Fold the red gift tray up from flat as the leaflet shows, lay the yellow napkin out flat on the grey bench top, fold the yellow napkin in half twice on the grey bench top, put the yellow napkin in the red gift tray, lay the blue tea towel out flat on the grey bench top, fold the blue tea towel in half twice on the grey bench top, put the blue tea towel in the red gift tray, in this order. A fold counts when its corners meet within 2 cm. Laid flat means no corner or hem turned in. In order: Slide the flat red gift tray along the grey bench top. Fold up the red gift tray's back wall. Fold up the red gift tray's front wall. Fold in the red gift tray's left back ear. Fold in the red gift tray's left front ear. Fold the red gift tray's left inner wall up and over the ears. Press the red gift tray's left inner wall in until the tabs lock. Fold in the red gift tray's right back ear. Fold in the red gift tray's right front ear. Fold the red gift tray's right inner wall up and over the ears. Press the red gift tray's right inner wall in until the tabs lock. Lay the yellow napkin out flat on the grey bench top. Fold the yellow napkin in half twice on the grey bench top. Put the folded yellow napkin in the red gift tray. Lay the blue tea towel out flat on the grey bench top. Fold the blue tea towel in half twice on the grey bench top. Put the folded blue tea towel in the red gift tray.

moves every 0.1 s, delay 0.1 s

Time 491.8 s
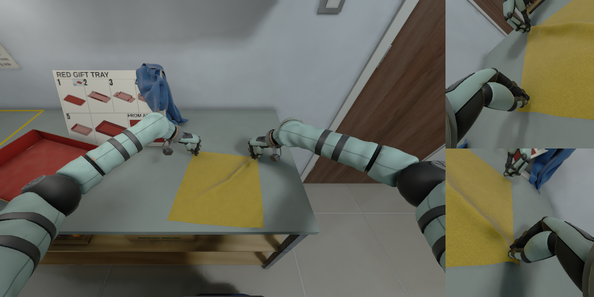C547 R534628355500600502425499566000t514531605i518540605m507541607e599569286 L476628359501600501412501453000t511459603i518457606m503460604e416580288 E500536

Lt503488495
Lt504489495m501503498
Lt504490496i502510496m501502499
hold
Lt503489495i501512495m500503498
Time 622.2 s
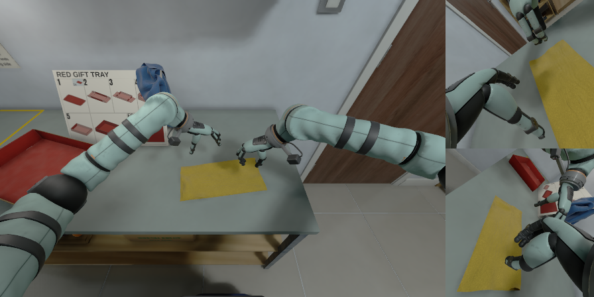C547 R524608329500600501403500525031t513518604i517561606m504561605e607558284 L489608348500600500408500462081t513510603i518413604m503411605e418581289 E500536

R488507494500493500500t500495500 L507507499500505500500t500489501i500515501m500512500
R486509493500490500500 L509510498500507500500t500487500i500513500m500512500
R485510492500489500500 L509511498500507500500t500488500i500511500m500512500
R485510492501490500500 L510511499500507500500t500488500i500505500m500512500
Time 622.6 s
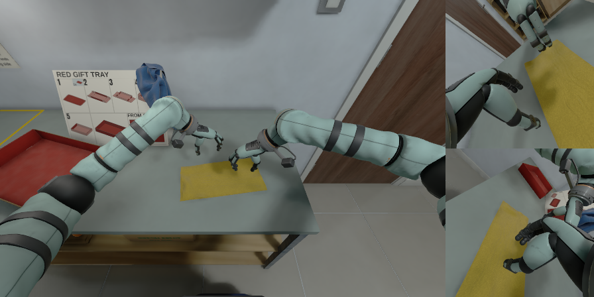C547 R520611327500600501401500513040t513513604i517565606m504566605e603560285 L492612347499600500405500469057t513497604i518429605m503425605e421582289 E500536

R485510492501490500500 L510511499501507500500t500494500i500504500m500505500
R485510492500489500500 L510512498501507500500t500496500m500505500
R485509492500489500500 L509513497500507500500t500499500m500501500
R485509492500490500500 L508513497500507500500t500493499i500505499m500503499
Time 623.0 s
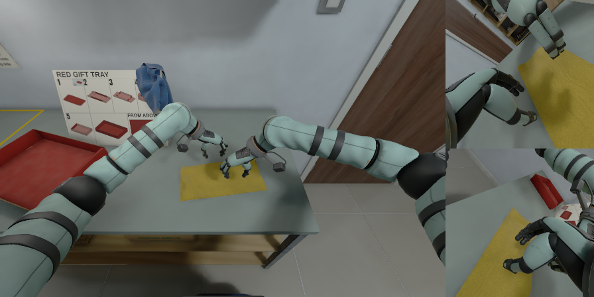C547 R513616324500600501400500497041t513513604i517566606m504566605e598565288 L497618347500600501402500480042t513488604i518435605m503433605e426584290 E500536

R486512493500491500500 L507513498501505500500t500499500i500501500m500501500
R487515494500492501500 L505514498t500494500i500504500m500503500
R489519494e487511502 L504515498500501500500t500501500i500498500m500500501
R491520495 L503516498t500501500i500498500
